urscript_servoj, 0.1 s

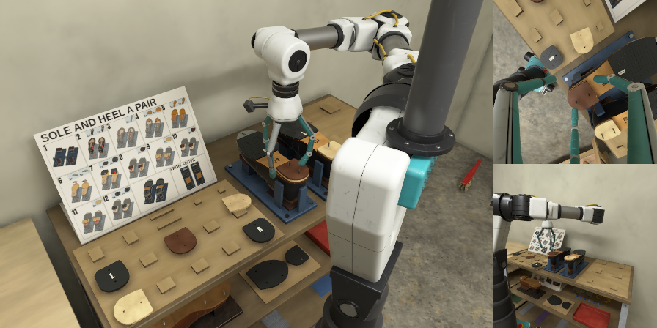R joints 81 70 -75 137 -89 97 -29, 299 -225 177, 0 -1 -100, 9 -100 1, 88, tips 0 -50 199, 44 25 199, -44 25 200. Torso joints 365. Base. Camera -67 510 823, 42 -66 -62, -84 -54 0
servoj([1.4100, 1.2223, -1.3031, 2.3870, -1.5546, 1.6924, -0.5027])
rq_move(126)
set_thumb([0.000, -0.050, 0.199])
set_index([0.044, 0.025, 0.199])
set_middle([-0.044, 0.025, 0.200])
set_torso([0.365])
set_base([0.000, 0.000, 0.0000])

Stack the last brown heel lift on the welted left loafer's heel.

servoj([1.4266, 0.9878, -1.3187, 2.2826, -1.5805, 1.7264, -0.4043])
rq_move(125)
set_thumb([0.000, -0.051, 0.199])
set_index([0.044, 0.026, 0.199])
set_base([0.000, 0.000, 0.0001])
